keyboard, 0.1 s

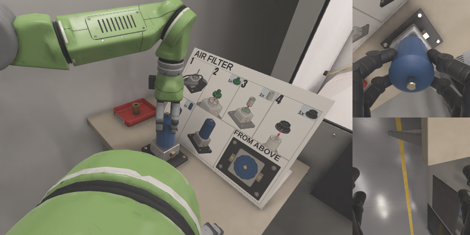R 48 340 90, 27 94 21, 73 -34 59, 126, tips 18 -74 147, 18 74 147, -18 74 147, -18 -74 147. L 1 331 438, 0 100 0, 3 0 -100, 36, tips 19 26 145, 18 -25 146, -18 -26 146, -18 26 145. Base. Camera 1338, 5 58 81, 100 -8 0

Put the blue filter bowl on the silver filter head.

L> x14 thumb 1 11 4 index -1 -15 6 middle -1 -15 7 ring -1 15 7
